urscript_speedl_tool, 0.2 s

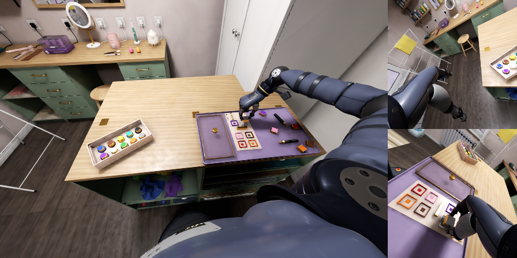R 260 483 460, 9 99 -8, -99 9 -10, 13, tips 15 27 124, 16 64 126, 6 45 63, -10 43 56, -22 42 51. L -514 224 73, 0 100 0, 60 0 -80, 96, tips 15 12 123, 21 -106 124, 4 -106 125, -13 -107 122, -28 -104 102. Camera 534, 0 78 62, 100 0 0

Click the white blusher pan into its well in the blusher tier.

speedl(in_tool([-0.007, 0.009, 0.044, 0.25, 0.26, 0.00]), a=5) # right
rq_move(255) # right
set_thumb([0.000, 0.000, 0.000]) # right
set_index([0.000, 0.000, 0.000]) # right
set_middle([0.000, 0.000, 0.000]) # right
set_ring([0.000, 0.000, 0.000]) # right
set_little([0.000, 0.000, 0.000]) # right
speedl(in_tool([0.000, 0.000, 0.000, 0.00, 0.00, 0.00]), a=5) # left
rq_move(0) # left
set_thumb([0.000, 0.000, 0.000]) # left
set_index([0.000, 0.000, 0.000]) # left
set_middle([0.000, 0.000, 0.000]) # left
set_ring([0.000, 0.000, 0.000]) # left
set_little([0.000, 0.000, 0.000]) # left
